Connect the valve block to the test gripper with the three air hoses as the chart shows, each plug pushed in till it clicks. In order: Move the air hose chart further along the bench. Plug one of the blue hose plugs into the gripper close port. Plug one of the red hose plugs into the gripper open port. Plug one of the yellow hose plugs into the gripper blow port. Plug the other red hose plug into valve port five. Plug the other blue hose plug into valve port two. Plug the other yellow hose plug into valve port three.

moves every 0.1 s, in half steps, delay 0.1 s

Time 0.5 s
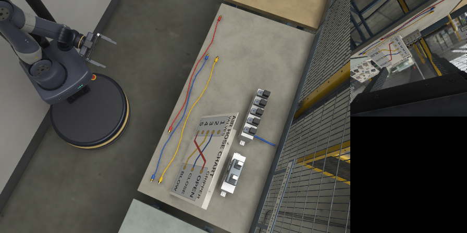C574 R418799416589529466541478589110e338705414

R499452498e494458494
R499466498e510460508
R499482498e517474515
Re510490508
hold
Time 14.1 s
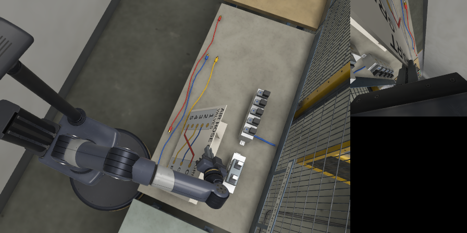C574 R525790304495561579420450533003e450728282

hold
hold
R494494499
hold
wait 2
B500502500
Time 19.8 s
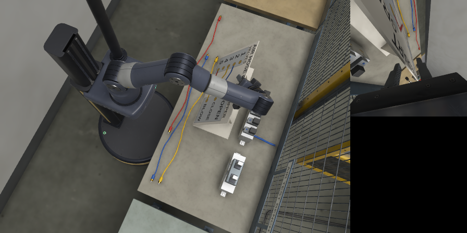C574 R567801384487568573420450533040e498730363

R494504502497500499500
hold
R497496499500500500500
R497498499500500500460
R497498499
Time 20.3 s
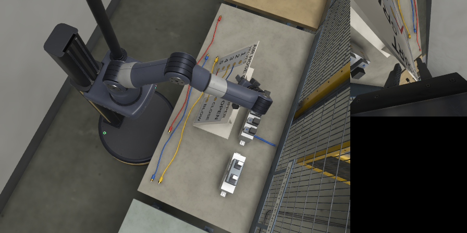C574 R566801384487568572420450534037e498729363

hold
hold
hold
hold
hold
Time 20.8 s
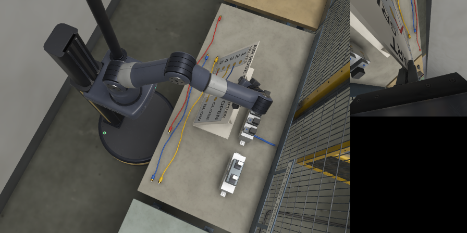C574 R566801384487569572420450533003e498729363

hold
R497494499
R497486499
R497474499
R497468499
R499470498503500501500
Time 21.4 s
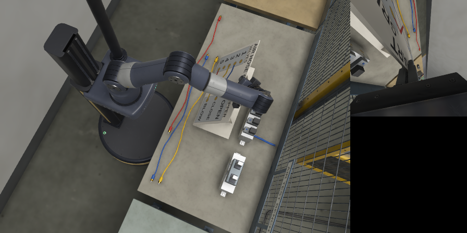C574 R566797384487569571420450534003e497728364

R499478498
R496488498
R496494498501500502500
hold
R497498499
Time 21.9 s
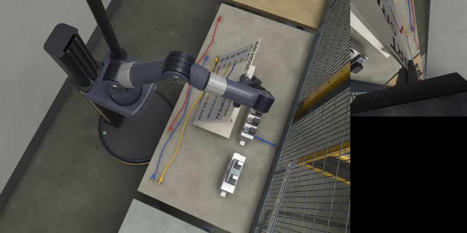C574 R566795384487568572420450533003e496728363

B500501500
B501508500
B502521500
B504536500
B506547500
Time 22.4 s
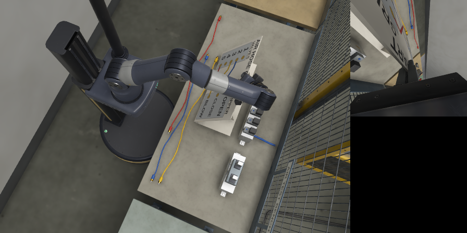C574 R570795390487568572420450533003e501728371

B508555500
B508558500
B508556499
B507551499
B506543500
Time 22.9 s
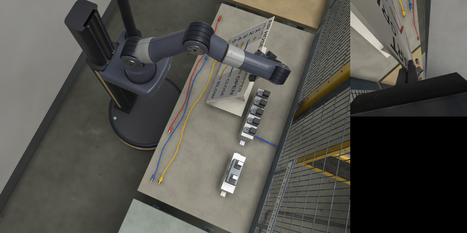C574 R585795414487568572420450533003e514728391

B504531500
B502516500
hold
hold
hold
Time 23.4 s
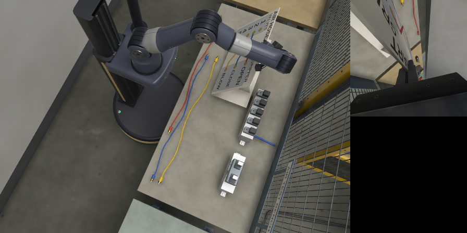C574 R591795423487568572420450533003e521727403

hold
R502498511
R506496520
R512496533
R518498546
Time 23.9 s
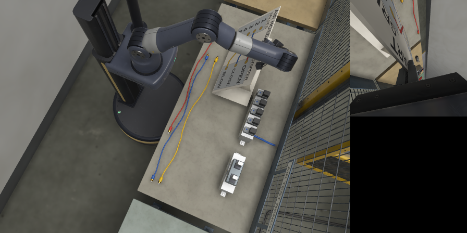C574 R593795427487568572420450533003e522728405

R524498561
R530498574
R538498583500500500500
R546500580
R554504563500502500500
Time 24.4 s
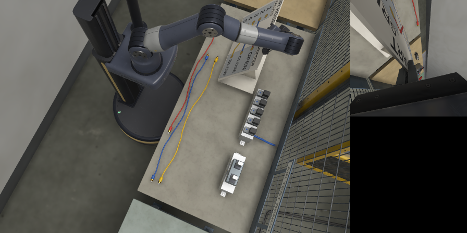C574 R602795445487568572420450533003e527732412

R554510538
R541518518503504501500
R524524508
R508520502
R499512498
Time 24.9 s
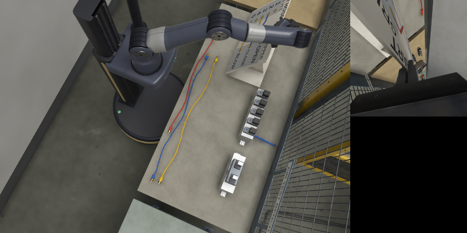C574 R613800453489568573421450535003e536746416

R496506498
hold
hold
R497498499
hold
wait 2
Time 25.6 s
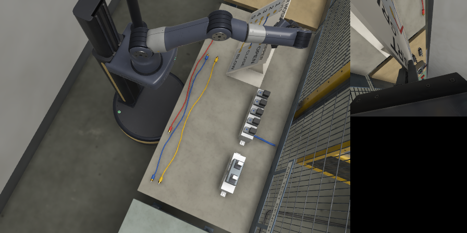C574 R613801453489568572421450535003e536746416

R497496499
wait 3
R496498498500500500537
hold
hold
R497498499
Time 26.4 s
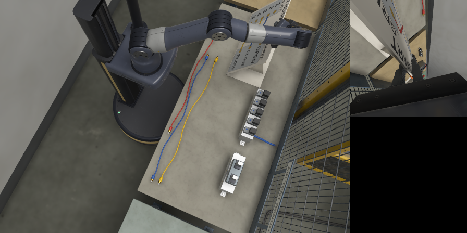C574 R613801453489568572421450535026e536746416

hold
hold
R497496495
R494486480
R490470459
